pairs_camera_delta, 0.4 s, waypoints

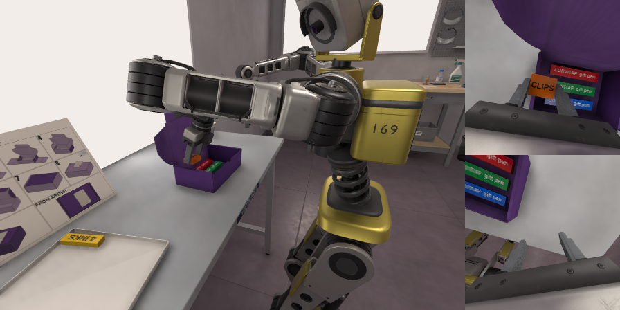R 56 -142 1015, 3 92 40, -16 -39 91, 64. L -137 6 796, -30 79 53, 46 -36 81, 48. Base. Camera 438, -3 -92 -40

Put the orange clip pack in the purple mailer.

R: position x=+0 y=+0 z=+0 | L: position x=+90 y=-51 z=+108 rotation rx=-0.1 ry=-2.3 rz=-0.9 grip=-10 | base forward=+0 left=+0 turn_left=+0.0
